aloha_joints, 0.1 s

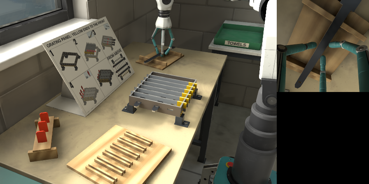R joints 95 55 -94 92 -91 86 45, 565 -268 35, 0 0 -100, -99 16 0, 35, tips 0 -24 199, 21 12 199, -21 12 199. Torso joints 274. Base. Camera 76 1022 569, 38 -78 -49, -90 -44 0
[1.663, 0.966, -1.637, 1.597, -1.585, 1.496, 0.790, 0.20, 0.000, -0.024, 0.199, 0.021, 0.012, 0.199, -0.021, 0.012, 0.199, 0.274, 0.000, 0.000, 0.000]

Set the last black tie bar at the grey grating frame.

[1.664, 0.967, -1.639, 1.597, -1.584, 1.495, 0.789, 0.19, 0.000, -0.023, 0.199, 0.019, 0.011, 0.199, -0.019, 0.011, 0.199, 0.274, 0.000, 0.000, 0.000]
